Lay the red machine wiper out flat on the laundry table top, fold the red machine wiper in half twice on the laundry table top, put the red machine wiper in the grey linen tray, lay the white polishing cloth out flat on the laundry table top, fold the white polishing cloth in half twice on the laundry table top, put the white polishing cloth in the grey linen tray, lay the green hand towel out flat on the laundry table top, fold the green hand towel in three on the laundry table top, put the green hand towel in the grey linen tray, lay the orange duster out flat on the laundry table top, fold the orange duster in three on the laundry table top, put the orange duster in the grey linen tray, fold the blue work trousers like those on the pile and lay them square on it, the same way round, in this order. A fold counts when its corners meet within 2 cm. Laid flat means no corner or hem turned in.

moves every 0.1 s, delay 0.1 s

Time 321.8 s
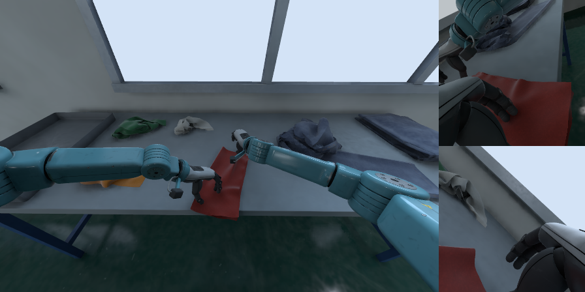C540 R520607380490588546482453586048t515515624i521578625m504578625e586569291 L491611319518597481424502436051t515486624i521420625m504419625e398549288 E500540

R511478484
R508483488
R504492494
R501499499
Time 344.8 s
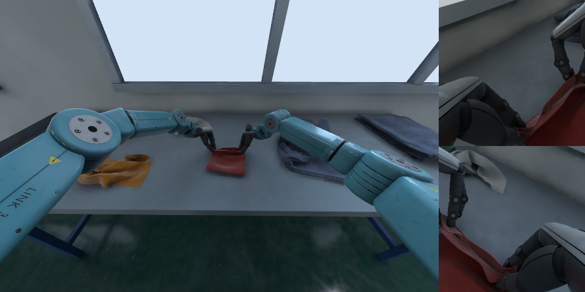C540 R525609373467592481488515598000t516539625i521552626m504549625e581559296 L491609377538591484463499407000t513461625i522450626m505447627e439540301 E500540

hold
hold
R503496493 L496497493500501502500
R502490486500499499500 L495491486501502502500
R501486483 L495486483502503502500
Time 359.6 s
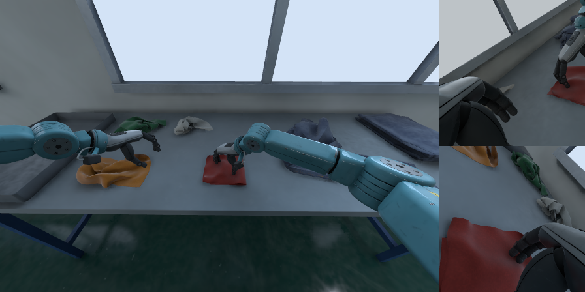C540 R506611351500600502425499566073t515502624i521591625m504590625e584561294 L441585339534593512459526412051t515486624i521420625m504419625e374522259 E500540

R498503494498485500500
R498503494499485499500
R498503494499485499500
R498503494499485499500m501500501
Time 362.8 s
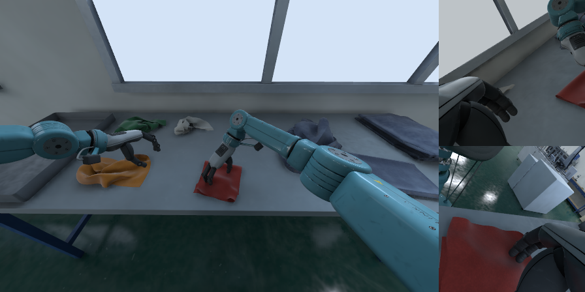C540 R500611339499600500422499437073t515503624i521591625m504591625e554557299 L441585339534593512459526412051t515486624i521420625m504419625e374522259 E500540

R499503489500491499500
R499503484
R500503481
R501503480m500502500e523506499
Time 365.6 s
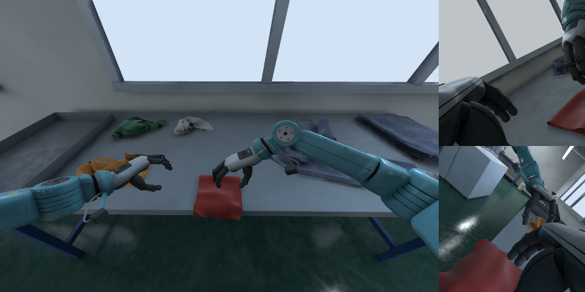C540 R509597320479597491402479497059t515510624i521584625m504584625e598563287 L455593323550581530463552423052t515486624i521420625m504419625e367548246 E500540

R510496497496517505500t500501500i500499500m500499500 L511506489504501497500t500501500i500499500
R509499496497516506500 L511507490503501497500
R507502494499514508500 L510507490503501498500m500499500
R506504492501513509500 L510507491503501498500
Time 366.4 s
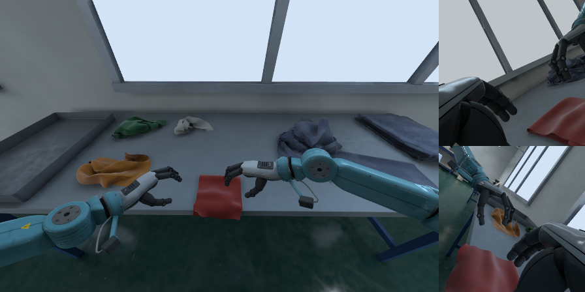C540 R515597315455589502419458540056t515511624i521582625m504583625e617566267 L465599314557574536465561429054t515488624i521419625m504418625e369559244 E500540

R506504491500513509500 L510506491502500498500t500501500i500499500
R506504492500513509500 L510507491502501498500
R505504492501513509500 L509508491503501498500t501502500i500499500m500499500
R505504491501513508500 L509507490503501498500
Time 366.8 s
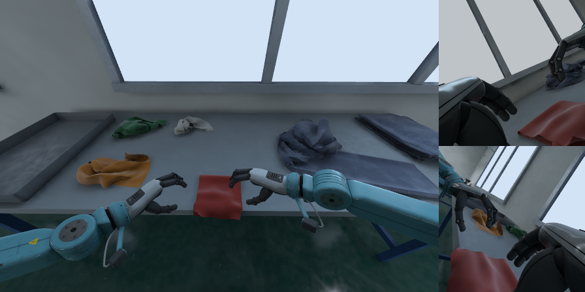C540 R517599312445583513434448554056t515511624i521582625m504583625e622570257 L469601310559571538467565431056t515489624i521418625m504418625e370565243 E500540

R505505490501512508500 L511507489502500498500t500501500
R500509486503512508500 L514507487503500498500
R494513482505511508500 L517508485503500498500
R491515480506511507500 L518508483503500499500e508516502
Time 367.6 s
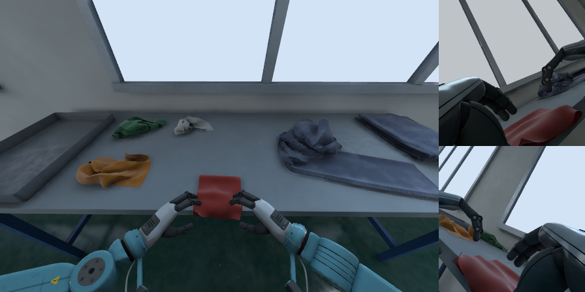C540 R513607299437567539465430562056t515511624i521582625m504583625e611597224 L481607299562565543469571437057t515489624i521418625m504417625e376577243 E500540

L504502497
R500501500
hold
hold
R497507504501503500500t500495500i500505500m500505500 L501506504502498499500t500502500i500497500m500497500
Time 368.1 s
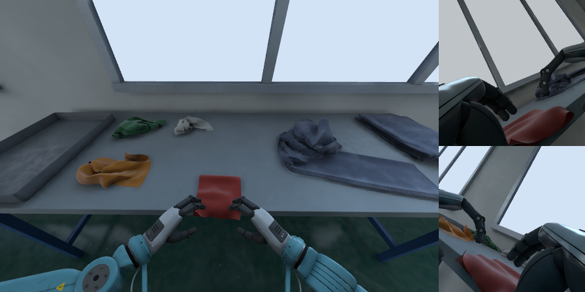C540 R513608297437564544469428562056t515511624i521582625m504583625e604601214 L483608298562565544470572437057t515489624i521418625m504417625e377580242 E500540

R495514509503505501500t500497500i500503500m500503500 L503511508505495499500
R494517512505506501500t500492500i500507500m500507500 L503513509505493499500t500505500i500495500m500495500
R495515512505506501500i500506500m500506500 L503512510505494500500
R496510513503504500500 L503508512503496500500
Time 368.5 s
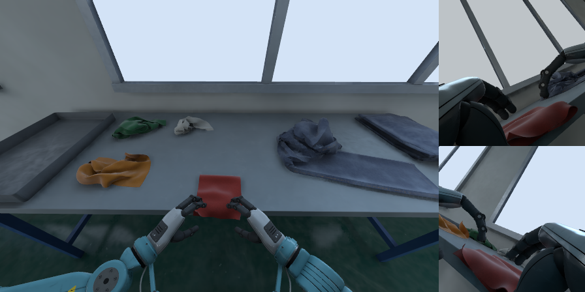C540 R511614301440561551474425560068t515505625i521588625m504589625e594606209 L484612301560561552475575439065t515493624i521413625m504413625e382586242 E500540

R498504513 L502503513
R500501513 L501501513
R500501512 L500501513e502499509
R499501513 L500501513
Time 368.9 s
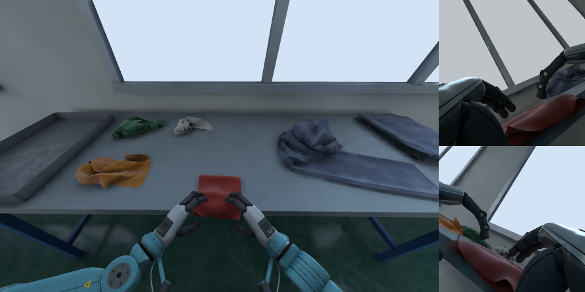C540 R510615306441561554475423559074t515502624i521591625m504592625e592608212 L485614306558560554476577440068t515494624i521412625m504412625e383588243 E500540

R499500513i500499500 L500500513
R500498508t500501500m500499500 L500498508
R501496502t500502500i500497500m500497500 L500496503t500498500i500502500m500503500
R501493499t500503500m500499500 L500493500t500495500i500503500m500501500
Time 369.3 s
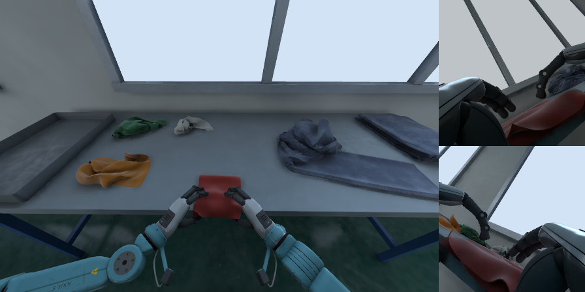C540 R510615311441561553475424560074t515502624i521591625m504592625e592608217 L485614311558560554476577440068t515495624i521412625m504412625e384588246 E500540

R501491498t500511500i500493500m500497499 L500492499t500491500i500505500m500502500
R501491497t500504500i500495500m500495500 L499492498t500491500i500504500m500502500
R501492497499500500500t500499500i500494500m500495500 L499492498t500492500i500504500m500503500
R501493499496497501500i500495500m500495500 L499494500496503500500t500493500i500504500m500503500
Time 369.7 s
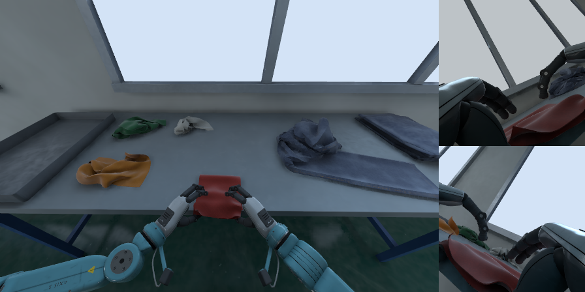C540 R510612310441561553475424560062t515509625i521584625m504587625e594608217 L485611310558561554476576440058t516488624i521417625m504414625e383586246 E500540

R501494501492494501500i500495500m500495500 L500495502492506499500t499494500i500504500m500504500
R502494503490493501500i500495500m500495500 L500496502490508499500t499494500i500504500m500504500
R501495502490493501500m500495500 L500495502490507499500t499494499i500503500m500504500
R501495502493495500500m500495500 L500494504493504499500t499494499i500503500m500503500
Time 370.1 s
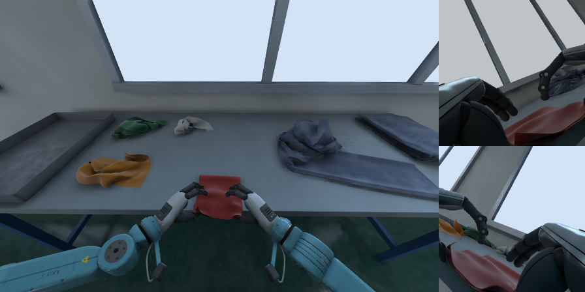C540 R511609310437565542471430566059t515505625i521578625m504580625e603603228 L485609310563565542472570434048t516483625i521422625m504419625e380580250 E500540

R500495502t500507500i500497500m500499500e509493513 L500495505497502500500t500495500i500504500m500504500
R500497501t500502500i500499500m500499500e504497505 Lt499494500
Rt500506500m500499500e501499501 L500499501t499502500i500499500
Rt500505500
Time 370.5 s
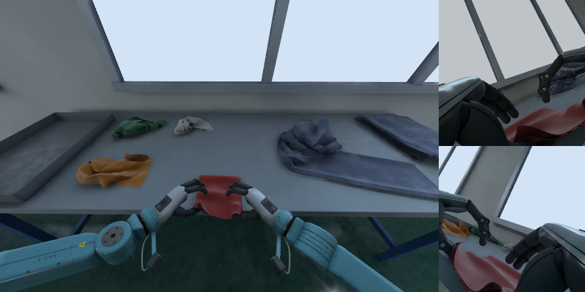C540 R511608310436567536469434568053t515509625i521575625m504578625e605601231 L485607311564567537470567432038t516478624i521426625m504423625e380578251 E500540

Rt500505500
Rt500505500 Lt500502500
Rt500506500i500496500m500498500
Rt501515498i500490499m500495499
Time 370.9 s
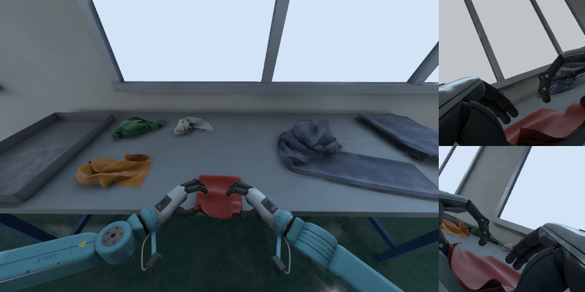C540 R511608310436567537469433568046t515515625i521576625m504576625e605601231 L485607311564567537470567432044t515482624i521424625m504423625e380578251 E500540

Rt500503500i500499500m500499500
Rt499499500i500505501m500502501
Ri500507501m500503501
hold
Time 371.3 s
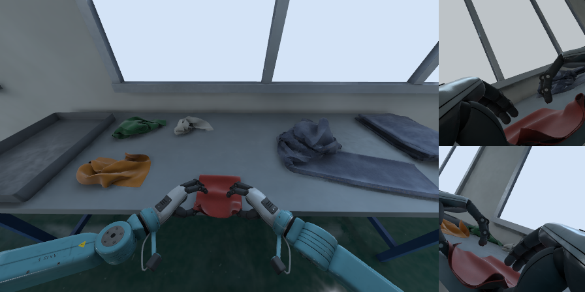C540 R511608310436567537469433568041t515519624i521574626m504575625e605601231 L485607311564567537470567432044t515482624i521424625m504423625e380579251 E500540

Rt500501500i500498500m500497500 Lt500498500i500502500m500502500
R500501500t500504499i500495499m500498499 L500501501m500501500
R501502500t500509499i500493499m500497499 L500502501t501491499i500506499m500502499
Rt501516497i500489498m500495499 L500502501t500497500i500504500m500504500
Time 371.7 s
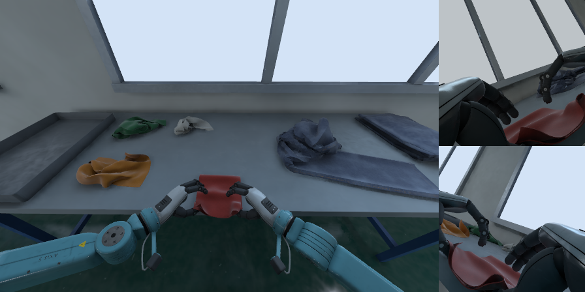C540 R511608310436567537469433568035t515523624i521571625m504573625e605601231 L485607311564567537470567432038t515479624i521427625m504425625e380579251 E500540

R501502500t500499500i500499500m500499500 L499502501t500497500i500504500
R501502500t499499501i500498501m500496501 L499503500t500498501i500503501m500504501
R502502499t499498502i500499501m500494501 L498503498t500495500i500504500m500506500
R502503498i500496500m500496500 L498503497t500496500i500505500m500505500
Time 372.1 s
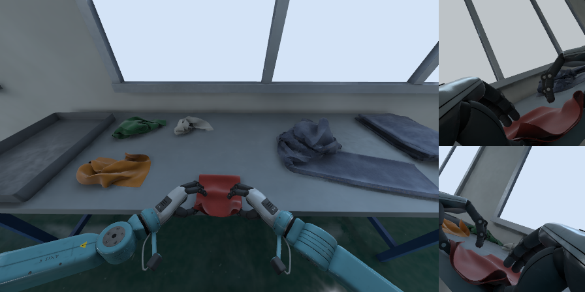C540 R511609310435567537469433568028t515526624i521568625m504570625e605601231 L484608311564567537470567432031t516476624i521431626m504429625e380579251 E500540

R501503497t500505500i500495500m500494500 L499503497t499494500i500506500m500507500
R501503497t500505500i500495500m500495500 L499503497t499491500
R501503497i500495500m500495500 L499503497t500496500i500505500m500505500
R502503497t500503500i500495500m500495500 L498503497t500496500i500506500m500505500
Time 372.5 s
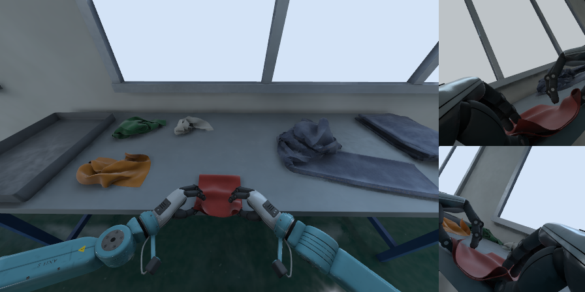C540 R512610309436567537469433568014t516533624i521561625m504562625e606601229 L484610310564567537470567432015t515467624i521438626m504438625e380580249 E500540

R502503497t500504500i500495500m500495500 L499503497t500496500i500506500m500505500
Ri500495500m500495500 Li500506500m500505500
Rt499503500i500494500m500494500 L500500499t500496500i500506500m500505500
Rt499504500i500494500m500494500 Lt500495500i500506500m500505500
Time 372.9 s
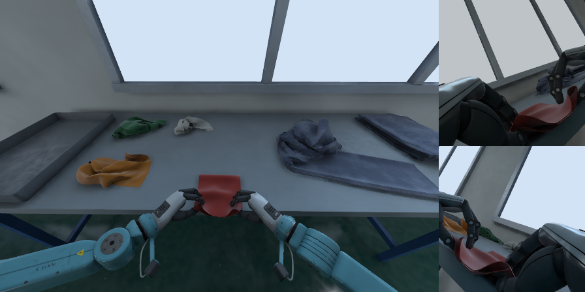C540 R513611308436567537469433568005t516536624i521556626m504557626e606601228 L483610309564567537470567432005t515464624i521444626m504443626e379580248 E500540

Ri500494499m500494499 L500499501i500507499m500506500
R500494505t500505500i500493498m500494499 L500495505t500494499i500508498m500506499
R501488510500501499500t500502499m500493499 L500489510501499501500t500496499m500507499
R502484512t501512496i499492497m500496498 L499485513t501490497i500507498m500504498
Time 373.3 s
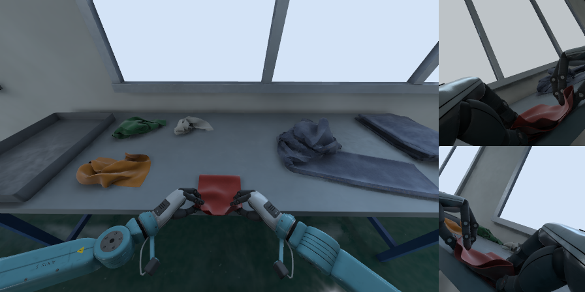C540 R513609309436567537469433568000t515536625i521551626m504552626e606600229 L483609311564567537470567432002t515464626i521448626m504447627e379580249 E500540

R502483512501501499500t502523491i498485494m501492495 L499483513500499501500t502479493i498514495m501507496e498487514
R501484513501501499500t504533485i498479490m501490493 L499483513500499501500t503469487i497520491m501510494e498487514
R501484513501502499500 L499484513501499501500t503466485i497522490m501511494e499488513
R501484514500502499500 L499484515500498502500e500487514
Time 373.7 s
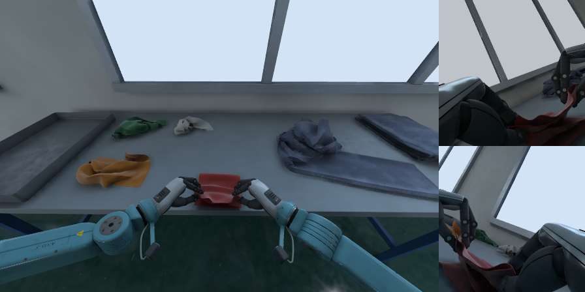C540 R513602315438568539470433568000t515537625i520550625m505550626e606599236 L483601317563568539470567432000t515464625i522449626m503448626e379574255 E500540

R501484516498502498500t504532486 L499483517498498503500
R501485518497503497500 L500483518498499503500
R501485518497503497500 L500484518498499502500
R502484517498503497500 L500484517497499502500
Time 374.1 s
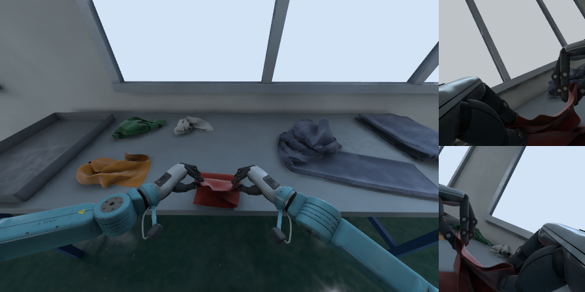C540 R513596321441571539470436571000t515537625i520550626m505551626e605599243 L483595323560570539469565430000t515464626i522449626m503448626e379569261 E500540

R502484516498503498500 L500484516498499503500
R501489511 L500489511499499502500
R501496505
R501500501500500499500
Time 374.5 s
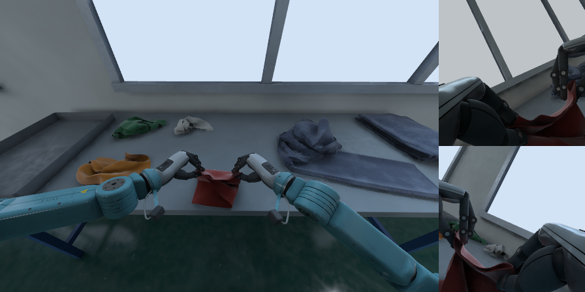C540 R514591327443573539471438573000t515537625i521550626m505551626e603597251 L484590328558573537468562428000t515464626i522449626m503448626e381563266 E500540

hold
hold
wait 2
R501506496501501500500 L497506498501500500500
R501511492502502500500 L495511495502501499500
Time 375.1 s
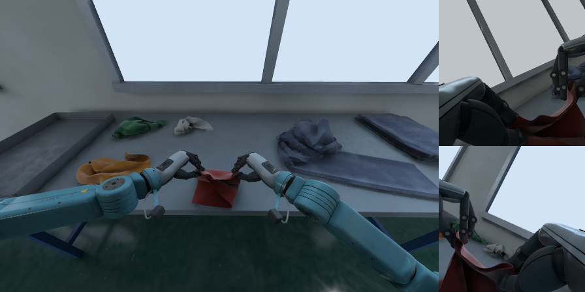C540 R514591327444573539470438573000t515537625i521550626m505551626e603597250 L484590328558573537468562428000t515464626i522449626m503448626e380564266 E500540

R501513489503502501500 L495513493503501499500
R500513489503502501500 L495514494503501499500
R500514489503502501500 L496514494503502499500
R501514489503502501500 L495515493503502499500
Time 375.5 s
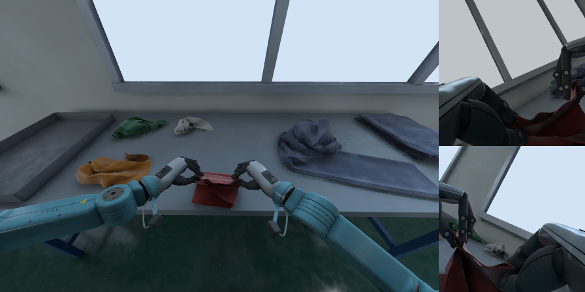C540 R513596323443570543473435571000t516537625i521550626m505551625e601602241 L482595326560570539468565431000t515464626i522449626m503448626e379569261 E500540

R501514489503502500500 L495515492503501499500
R501514489503502500500 L495515493504500500500e499512487
R501514490504502500500 L496514493504500500500m502511494
R501514490503502500500 L496514492503500500500
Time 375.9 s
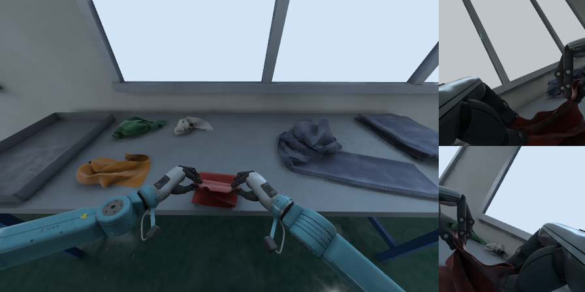C540 R513601319443568547476432569000t516537625i521550626m505550625e599605234 L481600323561568540467568435000t516464626i522449626m503448626e379574257 E500540

R501513490503502501500m500490495 L495514492503500500500
R501513490503501501500 L495513492504500500500
R501509494502501500500 L496509495
R502504497
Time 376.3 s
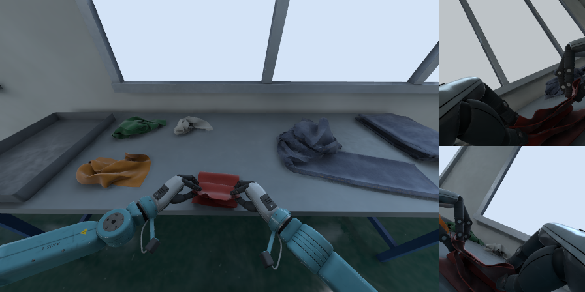C540 R512606315443565551478429567000t516537625i521550626m505550625e596607225 L481605319562565543467572438000t516464626i522449626m506448626e380579251 E500540

hold
hold
hold
R502504499499499499500 L497505499499500501500
R501508497498498498500 L497508499498501501500
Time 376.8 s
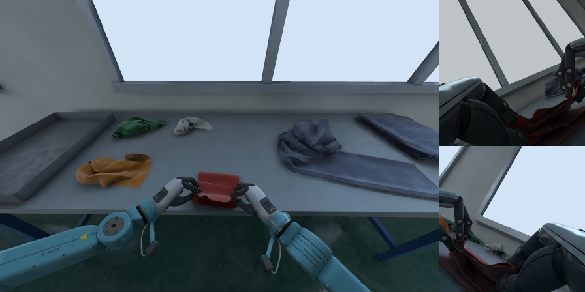C540 R512606314443564551479428566000t516537625i521550626m505550625e595607224 L481606319562565543467572439000t516464626i522449626m506448626e380580250 E500540

R501510496498498498500 L496510499498502502500
R501509497498498499500t503531486 L496509499498502502500
R501505499t502524490i499486493m500495496 L497505501t502474489i497515493m499507495
R501500502t501512496i500495497m500500498 L498501503t500486495i498506497m499503497
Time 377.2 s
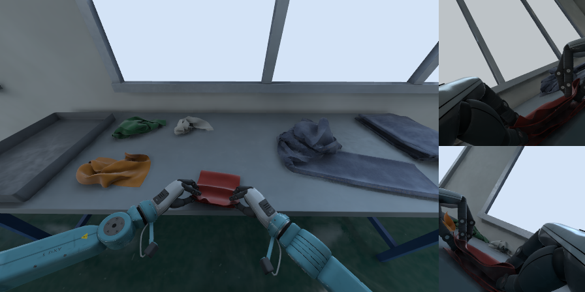C540 R512610313442566548476430568000t516537625i521550626m505550625e597607225 L480610318563567540465570438000t516464626i522449626m506448626e380580250 E500540

R501498503t500498499i500508500m500509500 L499498504t499501498i499492500m499493499
R501497503t499501499i500503499m500504500 L500497503t499498499i499498499m500498499
R500497502t499494499i499508499m500508500 L501497503t499504500i500493499m500493500
R500497502t499497500i500504500m500503500 L501497502t500503500i500496499m500497500
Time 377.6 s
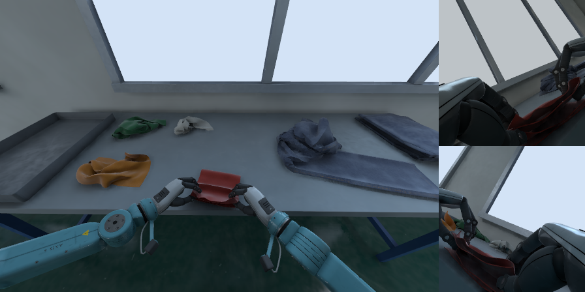C540 R512609314443567548476431568003t516538624i521556625m504556625e597606226 L480609319562568540464570437004t515463624i521444626m504444625e380579251 E500540

R506498500t500492500i500508500m500507500 L495498500t500508500i500492500m500492500
R512498498t500496501i500503501m500503501 L488498497t500502500i500498500m500498500
R515499495t500492500i500508500m500508500 L485499495t500506500i500494500m500494500
R515498495499499499500t500497500i500503500m500503500 L485498496500501501500t500503500i500498500m500498500
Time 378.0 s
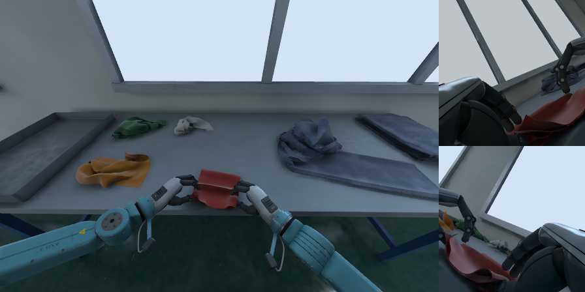C540 R514608314443567548476431568017t515531624i521563625m504563625e600605226 L478608319562568540464569437016t515469624i521438625m504437625e379578249 E500540

R514492498496494498500t500493500i500507500m500507500 L486492497497504503500t500508500i500492500m500493500
R513484501492489496500t500498500i500502500m500502500 L487485498493506506500t500503500i500498500m500498500
R512481503490487495500t500493500i500506500m500507500e546446548 L488482498492507507500t500507500i500493500m500493500
R511483503490487495500t500493500i500506500m500506500 L488483498492507507500t500507500i500493500m500493500
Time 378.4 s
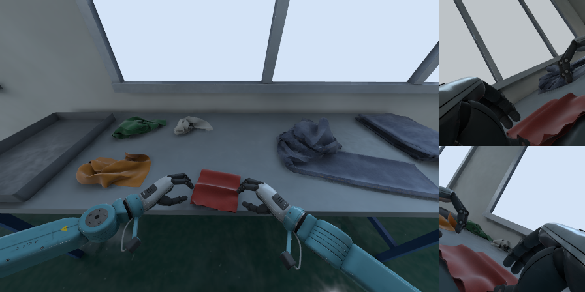C540 R520605313441571539468435569029t515525624i521569625m504569625e612595232 L472605318561572534458565436027t515474624i521432625m504432625e374569249 E500540

R509487503493491497500t500494500 L491487498494505505500
L495493500497502503500
R501498500499499500500
hold
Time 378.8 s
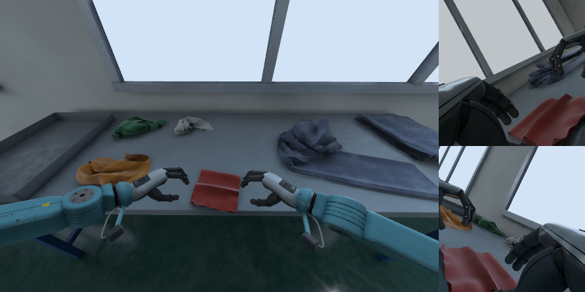C540 R523600313441577524456444570041t515519624i521575625m504575625e623578245 L468600317557579523449556434041t515481624i521425625m504425625e371554253 E500540

hold
Rt500501500i500499500 L505498504500505503500t500503500i500498500m500497500
R499500499499500499500m500499500 L510495508499509507500t500501500i500499500m500499500
Rt500503500i500498500 L513494512499511510500t500506500i500494500m500494500
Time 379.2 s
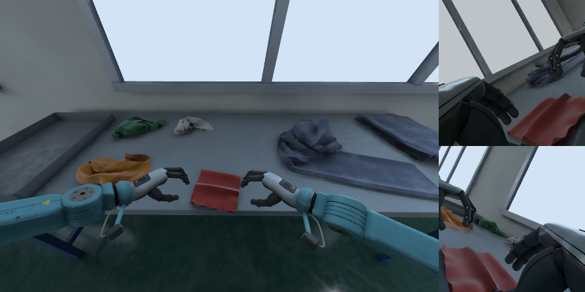C540 R523600313441577524456444570041t515519624i521575625m504575625e623578245 L469600317556580522447555436042t515482624i521425625m504425625e371553255 E500540

R499499499499500499500t500501500i500499500 L513494512499511510500t500501500i500499500m500499500
R499499498499501499500t500502500i500499500m500499500 L512494512499511511500t500506500i500495500m500495500
Rt501506499i500496499m500497499 L512495512498512511500t501501500i500499500m500499500
R499500499499500500500t500502500i500498500m500497500 L512495513498512511500t501506500i500494500m500494500
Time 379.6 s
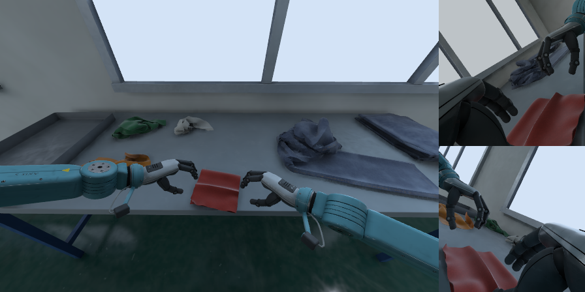C540 R523599313442578523456446572037t515521624i521573625m504574625e622579245 L475597322546588511428544446052t515487624i521420625m504420625e381533273 E500540

R499500499498500499500t500503500i500497500 L513495513499511511500t500501500i500499500m500499500
R498500499t500498501i500501501m500500501 L514495512499511511500t500506500i500495500m500495500e536464524
R498499499t500501500i500499500m500499500 L514495511499512510500t500508500i500492500m500492500e540468521
R496499500499501499500t500507499i500495499m500497499 L517499511500513510500e541476521
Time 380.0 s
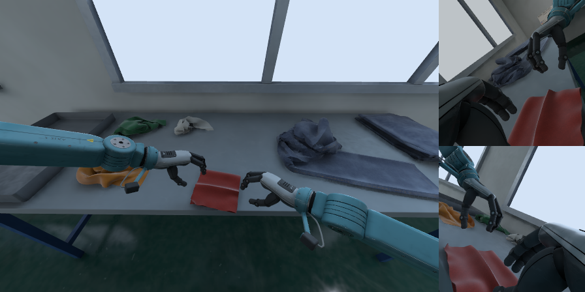C540 R522599312443579522455448573033t515523624i521571626m504572626e622579246 L480596327532595502414530459061t515491625i521415625m504415625e396518283 E500540

R492499500498501499500t500503500i500497500m500496500 L521504511501514510500
R488500501t500502500i500498500m500499500 L523508510502515510500
R488501502498500499500t500498500i500501500 L522510510502515510500
R488501502498501499500t499500500i500499500m500499500 L522509510503515509500
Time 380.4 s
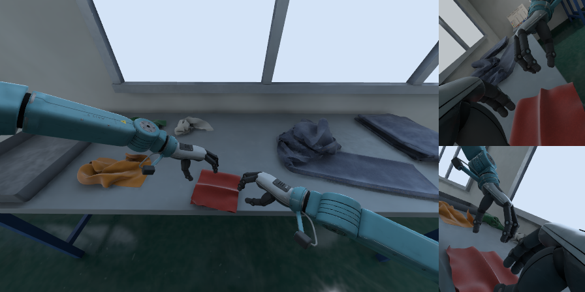C540 R518600313444580521455450574026t515527624i521568625m504569625e618583249 L487598332518598498404518479073t515497624i521409625m504409625e414515292 E500540

R488501501t500505499i500496499m500497499 L522508510503515509500
R488501500499501499500t500502500i500498500m500497500 L522508509502515509500e535512513
R488500501499500499500t501504500i500498500m500499500 L522508509502515510500e532516511
R491500501499500499500t500497501i500502501 L515511507502511507500e522517509
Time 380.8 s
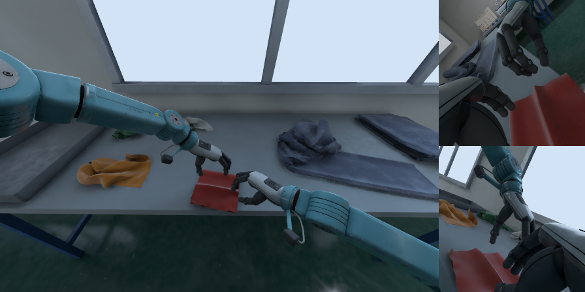C540 R514600313445581520456452576021t515529624i521565625m504566625e614586251 L495601335506600499400506499073t515497624i521409625m504409625e426516296 E500540

Rt500501500i500499500m500499500 L508512503e508515505
Rt501509498i500494498m500496499 L502517500e498518504
Rt500499500i500499500m500501500 L500515501e496517504
Rt499497501m500500501 L500515500e496516503
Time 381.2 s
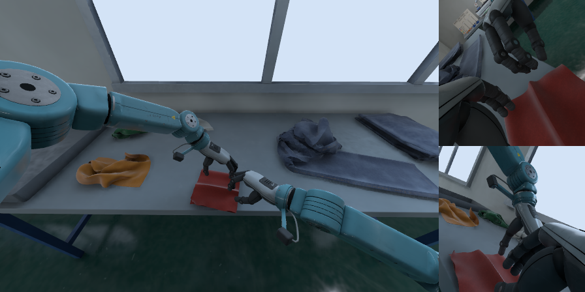C540 R512600313446582519455453576015t516534623i521562624m504564625e612588253 L499607337500600500400500509073t515497624i521409625m504409625e431526299 E500540

Rt499495501 L500513500500500500500e498513503
R500499500m500499500 L500507500
L500504499
R493502502 L501503497500498500500
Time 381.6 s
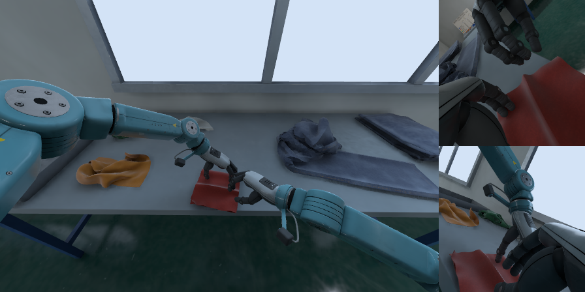C540 R512600313446582519455453576021t515529624i521564625m504565626e612588253 L499611337500600500400500508073t515497624i521409625m504409625e430528299 E500540

R484506503 L501503494500495500500
R479507504 L501503492500493501500e495495498
R479507504 L501502491499493501500e495495498
R479508505 L502503490499493500500e497495499
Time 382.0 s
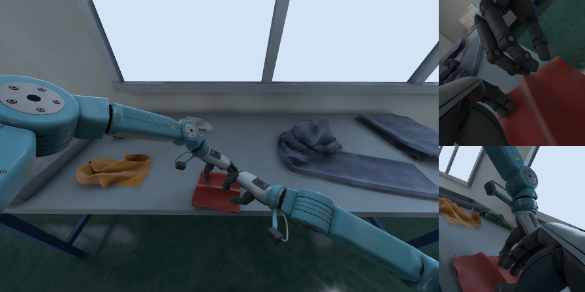C540 R506602314446582519455453576021t515529624i521565625m504565625e605593256 L500611335500600501400500501073t515497624i521409625m504409625e429527299 E500540

R478509505 L502503491500493500500e498493499
R484509505 L501503493499495501500m500499501e500495499
R494511504 L500503496499498501500
R499512502
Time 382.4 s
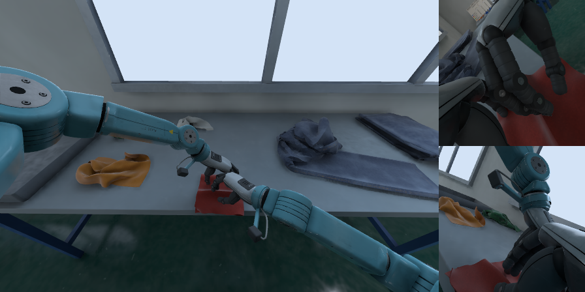C540 R498605316446582519455453576021t515529624i521565625m504565625e599597258 L501611332500600500400501493073t515497624i521409625m504409625e428524298 E500540

R501514502 L500503498t501500500
R500509499
R500504496 Lm501499501
R500502493
